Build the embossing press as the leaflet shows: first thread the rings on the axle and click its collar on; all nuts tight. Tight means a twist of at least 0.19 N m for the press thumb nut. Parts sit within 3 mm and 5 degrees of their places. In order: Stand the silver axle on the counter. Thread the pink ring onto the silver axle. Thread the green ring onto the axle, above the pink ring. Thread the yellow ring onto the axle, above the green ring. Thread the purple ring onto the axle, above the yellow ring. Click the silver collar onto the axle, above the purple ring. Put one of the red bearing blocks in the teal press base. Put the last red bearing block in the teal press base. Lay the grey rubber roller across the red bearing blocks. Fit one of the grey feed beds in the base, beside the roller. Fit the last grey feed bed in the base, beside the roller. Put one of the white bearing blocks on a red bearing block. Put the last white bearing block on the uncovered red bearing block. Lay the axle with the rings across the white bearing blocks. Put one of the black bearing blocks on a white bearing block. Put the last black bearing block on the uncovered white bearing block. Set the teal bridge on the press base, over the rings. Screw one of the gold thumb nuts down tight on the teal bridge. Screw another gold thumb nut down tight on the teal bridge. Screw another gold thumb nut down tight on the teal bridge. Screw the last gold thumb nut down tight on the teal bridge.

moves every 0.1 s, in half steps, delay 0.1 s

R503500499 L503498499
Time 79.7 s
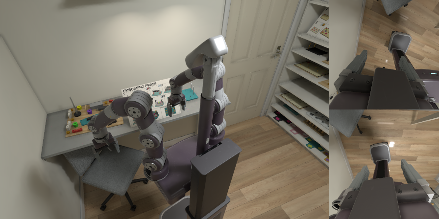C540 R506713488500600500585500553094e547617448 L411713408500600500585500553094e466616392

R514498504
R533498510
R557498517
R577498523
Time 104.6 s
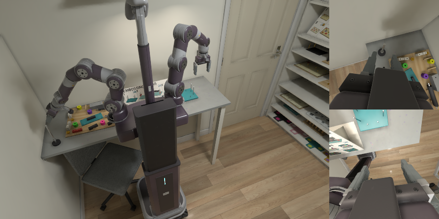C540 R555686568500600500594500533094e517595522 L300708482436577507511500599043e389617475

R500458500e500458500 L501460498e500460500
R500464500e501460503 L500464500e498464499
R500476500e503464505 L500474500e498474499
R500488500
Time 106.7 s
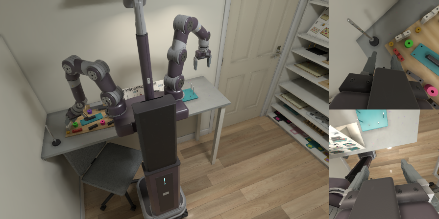C540 R555679569500600500594500533094e518586523 L321739504438578508551532580043e363625497

Re501500498 L610560597521546494500e473566565
Re501500498 L616548588527542488500e480564556
L617538574528536484500e486562548
Re501498503 L606526555526528483500e491554539
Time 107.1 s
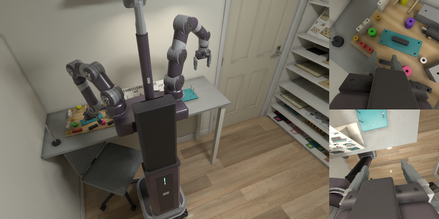C540 R555678569500600500594500533094e518586523 L346751523451578539575515565043e359639511

L588516539522522484500e495544528
Re500502500 L562508524515514486500e494530517
L532502511509508492500
L510500503
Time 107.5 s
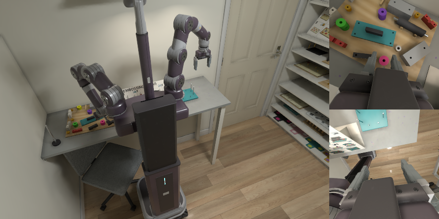C540 R555679569500600500594500533094e518586523 L360753530463577552582501557043e359646516

hold
hold
hold
L501498498
hold
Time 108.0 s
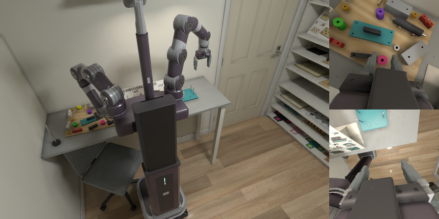C540 R555678569500600500594500533094e518586523 L360753530463577553582500557043e359646516

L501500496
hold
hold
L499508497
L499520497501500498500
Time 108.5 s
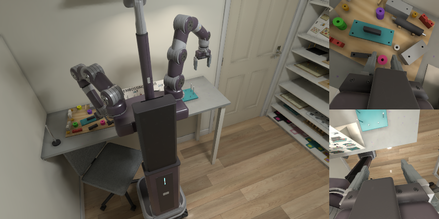C540 R555678569500600500594500533094e518586523 L360754529463577553582500557043e358647516

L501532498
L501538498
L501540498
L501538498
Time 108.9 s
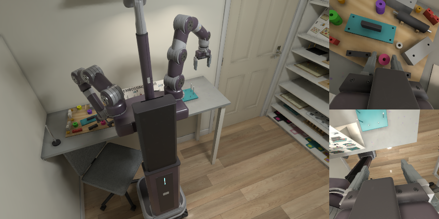C540 R555678569500600500594500533094e518585523 L360762530464576554582499557043e357655516

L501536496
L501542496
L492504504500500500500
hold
